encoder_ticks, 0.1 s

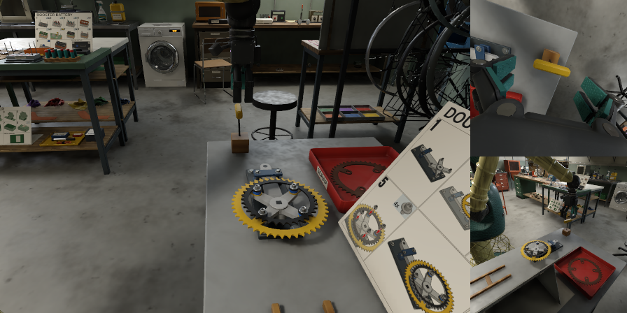R joints 152 5 -2 92 -4 -60 52, 780 -290 1053, 0 0 -100, 81 58 -1, 110. Torso joints 507. Base. Camera 75 -714 1312, 74 47 -48, 53 -85 0
3775,2106,2025,3091,1997,1363,2644,110,507,0,0,2048

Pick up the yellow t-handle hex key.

3773,2108,2025,3098,1998,1375,2643,110,507,0,0,2048
